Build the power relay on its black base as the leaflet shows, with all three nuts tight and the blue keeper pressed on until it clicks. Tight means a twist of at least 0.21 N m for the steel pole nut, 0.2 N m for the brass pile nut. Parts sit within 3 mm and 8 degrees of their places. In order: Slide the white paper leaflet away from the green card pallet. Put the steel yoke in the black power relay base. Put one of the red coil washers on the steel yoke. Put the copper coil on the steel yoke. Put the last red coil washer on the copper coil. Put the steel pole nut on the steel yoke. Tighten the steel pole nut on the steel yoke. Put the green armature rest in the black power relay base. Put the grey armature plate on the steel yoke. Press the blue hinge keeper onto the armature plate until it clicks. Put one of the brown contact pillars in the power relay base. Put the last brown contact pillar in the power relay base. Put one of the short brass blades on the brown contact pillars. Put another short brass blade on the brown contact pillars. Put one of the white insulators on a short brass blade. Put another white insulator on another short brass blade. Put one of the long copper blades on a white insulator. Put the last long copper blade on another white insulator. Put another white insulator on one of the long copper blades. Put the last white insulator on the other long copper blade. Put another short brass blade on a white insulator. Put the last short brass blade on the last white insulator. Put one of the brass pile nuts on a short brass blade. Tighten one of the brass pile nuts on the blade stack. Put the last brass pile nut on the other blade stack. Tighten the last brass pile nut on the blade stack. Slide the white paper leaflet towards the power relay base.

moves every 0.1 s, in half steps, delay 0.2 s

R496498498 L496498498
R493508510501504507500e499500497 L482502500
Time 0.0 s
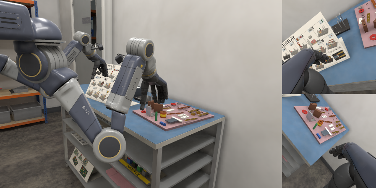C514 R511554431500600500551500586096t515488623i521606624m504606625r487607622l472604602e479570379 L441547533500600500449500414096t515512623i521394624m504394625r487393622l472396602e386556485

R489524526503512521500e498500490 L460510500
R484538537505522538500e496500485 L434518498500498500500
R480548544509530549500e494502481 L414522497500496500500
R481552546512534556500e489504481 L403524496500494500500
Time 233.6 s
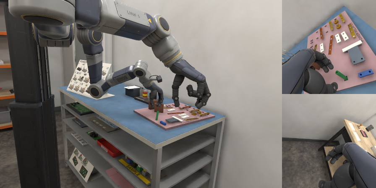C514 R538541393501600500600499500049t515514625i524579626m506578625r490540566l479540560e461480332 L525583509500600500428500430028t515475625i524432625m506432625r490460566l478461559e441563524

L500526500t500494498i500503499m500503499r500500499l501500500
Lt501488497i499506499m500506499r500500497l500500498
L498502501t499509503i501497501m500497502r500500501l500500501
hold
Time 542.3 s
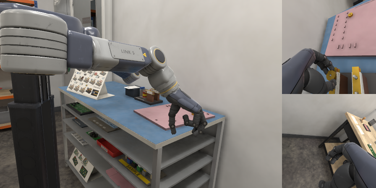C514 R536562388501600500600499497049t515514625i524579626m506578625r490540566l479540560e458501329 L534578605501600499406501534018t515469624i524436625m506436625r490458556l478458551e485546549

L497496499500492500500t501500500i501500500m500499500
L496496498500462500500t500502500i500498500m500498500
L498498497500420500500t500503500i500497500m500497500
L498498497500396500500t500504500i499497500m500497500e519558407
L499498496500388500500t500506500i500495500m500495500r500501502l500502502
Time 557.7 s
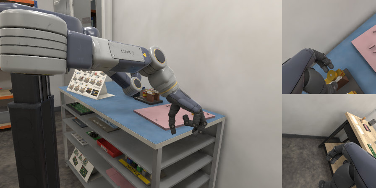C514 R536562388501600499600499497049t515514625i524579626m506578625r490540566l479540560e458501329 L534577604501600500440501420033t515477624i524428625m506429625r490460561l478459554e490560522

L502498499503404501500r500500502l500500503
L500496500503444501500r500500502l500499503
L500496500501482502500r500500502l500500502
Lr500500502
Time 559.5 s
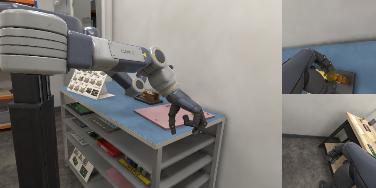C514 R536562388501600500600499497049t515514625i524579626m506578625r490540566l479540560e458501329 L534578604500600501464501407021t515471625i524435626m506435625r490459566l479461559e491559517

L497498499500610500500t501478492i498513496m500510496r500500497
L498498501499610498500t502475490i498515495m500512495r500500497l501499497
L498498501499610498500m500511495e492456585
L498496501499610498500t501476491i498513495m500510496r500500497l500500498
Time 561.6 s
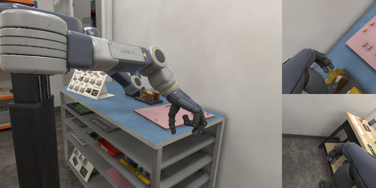C514 R536562388501600500600499497049t515514625i524579626m506578625r490540566l479540560e458501329 L534578604501600500421501439032t515476624i524429626m506429625r491459558l479460553e489560523

L502498499501396502500r500500502
L502498499503430501500l500500502
Lr500500502
L498500501499496503500r499500502
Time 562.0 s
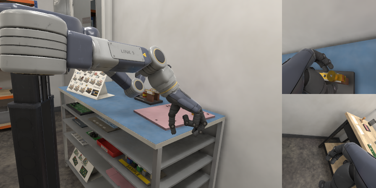C514 R536562388501600500600499497049t515514625i524579626m506578625r490540566l479540560e458501329 L534577604501600501486501401034t515477624i524428626m506429625r491460563l478461558e493558517

hold
Lr500500502
Lt500499501i500504500m500501501l501500501
L499500498500504500500t500496501i500506500m500504501
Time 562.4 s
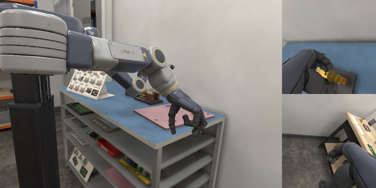C514 R535562388501600500600499497049t515514625i524579626m506578625r490540566l479540560e458501329 L534577604500600502492502400034t515477624i524428626m506429625r490460565l478461559e493558517

L497500499500508500500t500496500
L497500499500514500500t500494500i500506500m500506500e499500496
L497498499500524500500t500497499i500502499m500502499
L496498498499554498500t501486496i499508498m500507497r500499498l500500498
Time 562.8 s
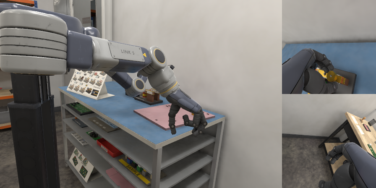C514 R536562388501600500600499497049t515514625i524579626m506578625r490540566l479540560e458501329 L534577604500600502487502401026t515474625i524434626m506432626r491460566l479461560e493558516

L494500499497586499500t502475491i498513496m500511495r500500497
L496498501500602500500t503472489i498515495m500513494l501500497
L496498501502608499500t503468486i497518493m499516493r500500497l501500497
L497498499499612498500t503466484i497519492m499517492r500500497
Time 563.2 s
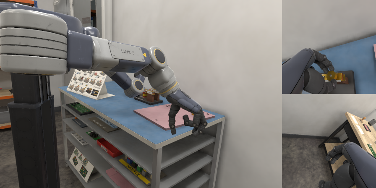C514 R536562388501600500600499497049t515514625i524579626m506578625r490540566l479540560e458501329 L534578604500600501442500418018t516469623i524436625m506435624r491460564l479461558e490560521

L498498501499612498500t503468485i497518493m500516493l500500498
L498498501499610498500t502471487i497516494m501514494r499500497l500500498e491446590
L498498501499608498500t502474489i497514495m501512495l500500498
L498498501499578498500t501478491i497511496m500510496r500500497l500499498
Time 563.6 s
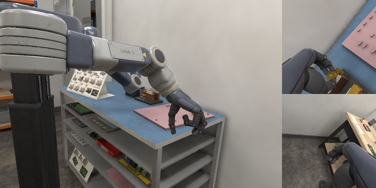C514 R535562388501600500600499497049t515514625i524579626m506578625r490540566l479540560e458501329 L534578604501600501401501489016t516468623i525437625m506436624r491460561l479461555e488552539

L497498499499534498500t501481493i498510497m500508497r500499498l500499498
Lt500483494i498509497m500507497r500499498l500499498
Lt500485495
Lt500486496i498508498m500507498r500499499
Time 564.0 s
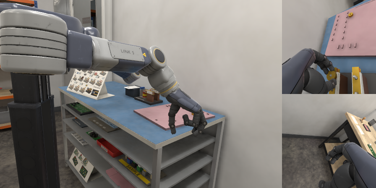C514 R536562388501600500600499497049t515514625i524579626m506578625r490540566l479540560e458501329 L534578605501600499406501535017t516468623i524437625m506436624r490460558l479460553e486545549

L499498498500496500500t500493498i499504499m500504499
L499498498500490500500t500499500i500499500m500500501r500500501l500500501
L499500498500462500500t500501500i500498500m500498500
L499500498500424500500t500502500i500497500m500497500
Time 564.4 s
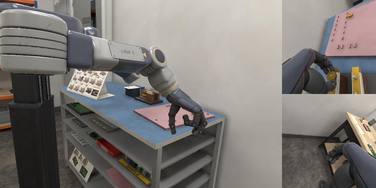C514 R536562388501600500600499497049t515514625i524579626m506578625r490540566l479540560e458501329 L534577605501600499405501532019t516469624i524437625m506435625r490459557l479459552e486546548

L498500497500400500500t501503500i500497500m500496500e517556411
L498498497501390502500t501506500i500495500m500495500r500500502l500500501
L498498497501386502500t500506500m500497500r500502503l501502503
L499498498502386499500t499504500r500501506
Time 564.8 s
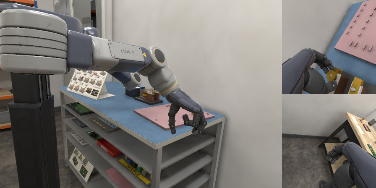C514 R536562388501600499600499497049t515514625i524579626m506578625r490540566l479540560e458501329 L534578604501600500404501473025t516473624i524433625m506432625r490459558l478459553e489557531

L500498500502390499500l501502503
L502498499501392502500i499499500l500500502
L502496499501404502500m500499500r500500502l500500502
L500496500503444501500r500500502
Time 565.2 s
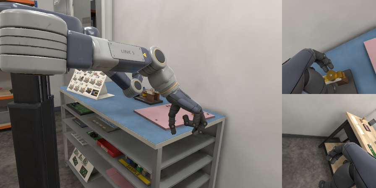C514 R535562388501600500600499497049t515514625i524579626m506578625r490540566l479540560e458501329 L534578604501600500467501406033t515478624i524429625m506429625r490461564l479462557e491560517

L500498500501482502500l500500502
L498498501r500499501
hold
hold
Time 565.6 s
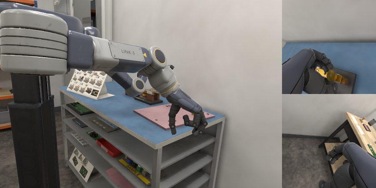C514 R536562388501600500600499497049t515514625i524579626m506578625r490540566l479540560e458501329 L534577604500600502492502400034t515478624i523428625m506428625r490461566l479462558e493558516

Li500501500
L500500500500504500500t500496500i500505500m500505500
L498500501500508500500
L496498501500516500500i500505500e501502497
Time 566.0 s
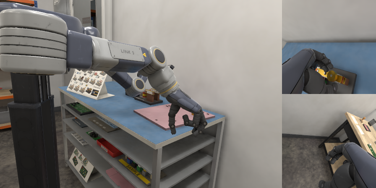C514 R536562388501600500600499497049t515514625i524579626m506578625r490540566l479540560e458501329 L534577604500600502490502400033t515477624i523430625m506429625r490460566l479461559e493558516

L496498498500530500500t500497500i500505500m500505500
L499500498500560500500
L496500501500590500500t500497500i500501500m501500500
L496500501500604500500t500497501i500499500m500499500
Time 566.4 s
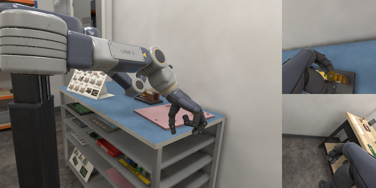C514 R536562388501600500600499497049t515514625i524579626m506578625r490540566l479540560e458501329 L534577604500600502464501407023t515473624i524435626m506434626r490460566l479461559e492559517

L496500501499610498500t500501500i500502499m500501499
L497498499499612498500t501488496i499510497m499508497r500500499l500499499
L498498501499610498500t503473489i498517495m499515494r500500497l501499498e492456585
L498498501499608498500t504465484i497520493m499519492l501499497
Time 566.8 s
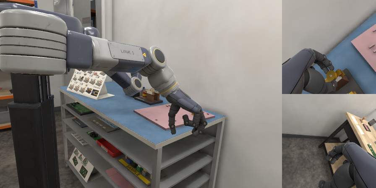C514 R535562388501600500600499497049t515514625i524579626m506578625r490540566l479540560e458501329 L534578604501600501407501463021t516471624i524436625m506435625r490460566l479461559e489557530

L497496499499604498500t503465484r500500497
L496496501499570498500t501466485r500500497l500500498
L496496501499528498500t500470487i498516494m501514494l500500498
Lt499475490i498514495m501513495r499500497l500500498
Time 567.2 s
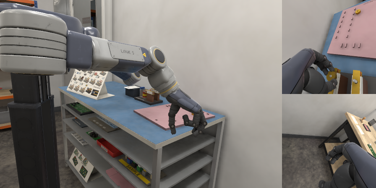C514 R535562388501600500600499497049t515514625i524579626m506578625r490540566l479540560e458501328 L534578605501600500405501532016t518469623i524438625m504438624r491460562l479460556e486546548

Lt498480493i498511497m501510496r499500497l500499498
Lt498486496i498508498m500508497l500499498
Lt497491497i498506498m500506497r500499497l500499498
Lt497494498i499504498m500505498l500499498
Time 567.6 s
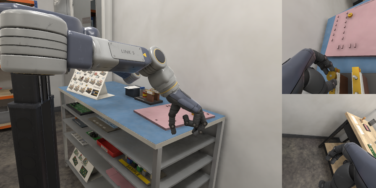C514 R536562388501600500600499497049t515514625i524579626m506578625r490540566l479540560e458501329 L534578605502600500406502534017t517469624i524438625m506436625r490460559l479459553e486545548

L496496501t497496499i499503499m501504499
Lt498492498i499505499m500505498r500499499
Lt499486496i498508498m500508497r500498499
Lt500482494i498510497m500511496
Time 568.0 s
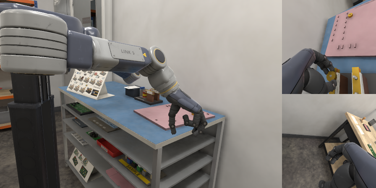C514 R536562388501600500600499497049t515514625i524579626m506578625r490540566l479540560e458501329 L534578604502600499406502534018t515469624i524437626m506436625r490457556l478458551e486545548

Lt500484495m500510496
L496496501500498500500t500490497i499506498m500506497
L497496499500492500500t500499500i500501500m499501500r500501500
L497496499500474500500t500502500i500499500m500499500
L496496498501436502500t500503500i500497500m500498500
L498498497501406502500t500504500i500496500m500497500e519554414
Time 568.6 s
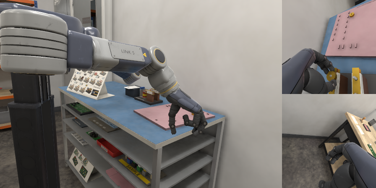C514 R536562388501600499600499497049t515514625i524579626m506578625r490540566l479540560e458501329 L534577605502600500402502518021t515471624i524435626m506434626r490458556l478458551e486547546

L498500497500392500500t500506500i499493499m500495499r500500502l500501501
L498500497500386500500r500502503l500501504
L501500497500386500500i500496500r500501506l500501503
L501498497501390502500i500499500m500499500r500501504l501501506e517510433
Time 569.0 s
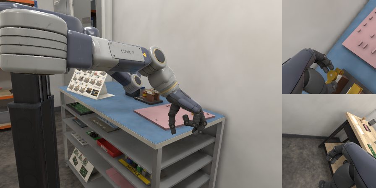C514 R536562388501600499600499497049t515514625i524579626m506578625r490540566l479540560e458501329 L533577604501600500414501448032t515476624i524429625m506430625r490459558l478459553e489558527

L502500499501392502500
L502498499501396502500i500501500r500500502
L502498499501432502500r500500502l500500502
L500498500501474502500r500500502
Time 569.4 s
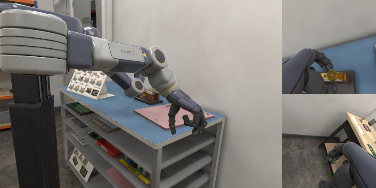C514 R536562388501600500600499497049t515514625i524579626m506578625r490540566l479540560e458501329 L534577604501600501480501402034t515477624i524428625m506429625r490460562l479460558e493558516

Lr500500502
Lr500500502
hold
hold
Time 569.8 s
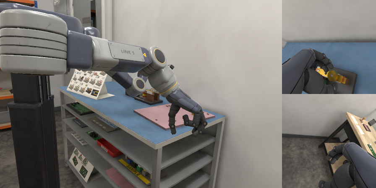C514 R535562388501600500600499497049t515514625i524579626m506578625r490540566l479540560e458501329 L534577604500600502492502400034t515477624i524429625m506429625r490460565l478460559e494557516

L502500499
L502502499
hold
hold
hold
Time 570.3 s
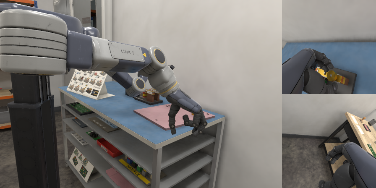C514 R536562388501600500600499497049t515514625i524579626m506578625r490540566l479540560e458501329 L534578604500600502492501400034t515477624i524429625m506429625r490460566l478460559e494557516

L499500498500504500500t500497500i500505500m500504500
L499500498500508500500
L498498501499516498500t500497501i500505500m500505500l500501500
L498498501499530498500t500497501i500505500m500505500
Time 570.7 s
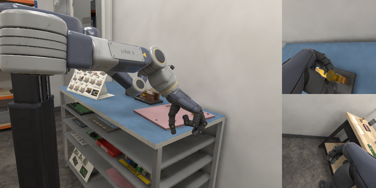C514 R536562388501600500600499497049t515514625i524579626m506578625r490540566l479540560e458501329 L534578604500600502488502401029t515475624i524432625m506431625r490460566l478460559e494558516

L496498501500560500500t500497500m500499500
L494500499500590500500t500495500
L496498501499604498500t500492498i499504499m500504499
L496498501499608498500t501480493i498510496m500512496r500500497l501499498
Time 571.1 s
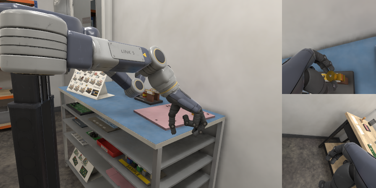C514 R536562388501600500600499497049t515514625i524579626m506578625r490540566l479540560e458501329 L534578604500600501447501415023t516472624i524436626m506432625r490460566l478461559e491560519

L497498502501610497500t503468486i497517493m499518493
L497498502499612498500t503469486i497516494l501499497e491456586
L498496504499610498500t501469486m499516493r500500497
L499496506499604498500t499471488i498515495m500515494l500500498
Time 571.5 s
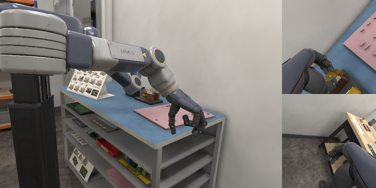C514 R535562388501600500600499497049t515514625i524579626m506578625r490540566l479540560e458501328 L534578604500600500401500483016t518468623i523438624m505436624r490460563l479460557e489554535

L498496504501568497500t497473489i499514495m501512495r500500497l500500498
L497496502501526497500t495476491i499512496m501510496r500500497l500500498
Lt494481493i499509497m501508497l500499498
Lt493486495i499507498m500506497r500499497l500499498
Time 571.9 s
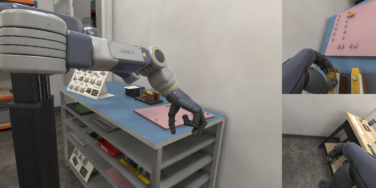C514 R536562388501600500600499497049t515514625i524579626m506578625r490540566l479540560e458501329 L534578604501600500406501534016t519468624i524438625m506436625r491460559l479460554e486545548

Lt494490497i499505499m500505498
L499496503500496500500t498496499i500502500m500503499r499500500
L499496503500488500500t502500500i500499500m500501500r500501502l500501501
L499498503500452500500t502501500i500498500m500499500
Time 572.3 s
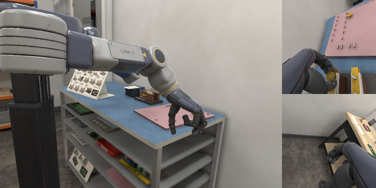C514 R535562388501600500600499497049t515514625i524579626m506578625r490540566l479540560e458501329 L534578604502600500406502533018t517469624i524438625m506435625r490459557l479459553e486546548

L498498501500412500500t502502500i499497500m500498500e521552423
L498498497498392501500t501503499i499497499m500496499
L499500496498386501500t499506500i499494500m500495500r500500502l500500502
L499500496501386502500t497506500i500494500r500499503l501501504
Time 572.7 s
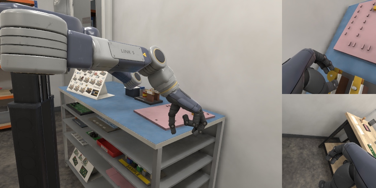C514 R536562388501600499600499497049t515514625i524579626m506578625r490540566l479540560e458501329 L534578605502600500403501477024t519472624i524434625m506433625r491460559l478460554e489555534

L501498497501386502500i500496500r500500504
L502498499501388502500t497501500i500499500r499499503l500500504e520500441
L502498499501392502500r500500502l500500502
L502496499503414501500t499500500r500500502
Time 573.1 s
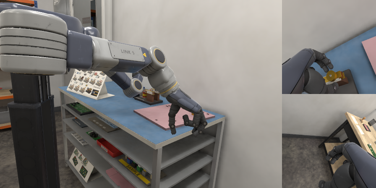C514 R536562388501600500600499497049t515514625i524579626m506578625r490540566l479540560e458501329 L534578604501600500454501411034t516478624i523429625m506429625r490460563l479461558e491560518

L501496502503456501500r500500502
hold
hold
hold
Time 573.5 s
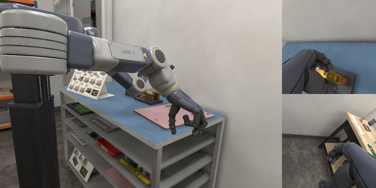C514 R536562388501600500600499497049t515514625i524579626m506578625r490540566l479540560e458501329 L535577604501600502492502400034t515478624i523429625m506429625r490460566l479461559e494557516

L499498498500504500500t500496500i500504500m500505500
L498498497500510500500
L496500498500518500500t500496500i500505500m500505500
L497500499500530500500t500496500i500505500m500501500
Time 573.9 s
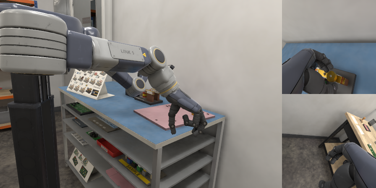C514 R536562388501600500600499497049t515514625i524579626m506578625r490540566l479540560e458501329 L535577604500600502488502401028t515475624i523432625m506432625r490460566l479461559e494557516

L497500499498560501500
L497500499498588501500t500497500i500503500
L496500501499604498500m500503499
L494500502499610498500t501486496i499508498m499509497r500500498l500500499
